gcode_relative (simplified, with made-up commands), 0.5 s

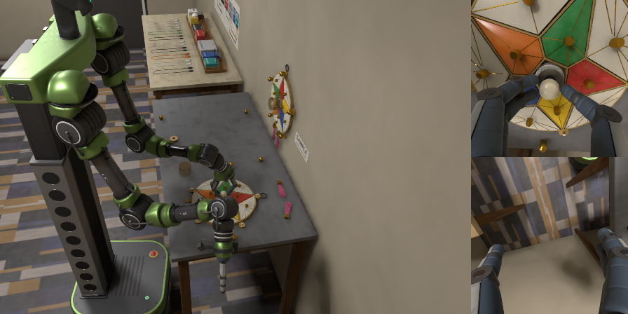R 520 -450 972, 0 0 -100, 0 100 0, 126, tips 0 -75 146, 12 74 147, -12 74 147. L 535 20 861, 0 -2 -100, 99 17 -1, 31, tips 0 24 145, 12 -24 146, -12 -23 147. Base. Camera 487 -1216 2110, 6 76 -64, 100 -4 4

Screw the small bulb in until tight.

T2 G91 G1 X0.1 Y-0.7 Z0.0 A0.4 B1.0 C33.3 S30.5
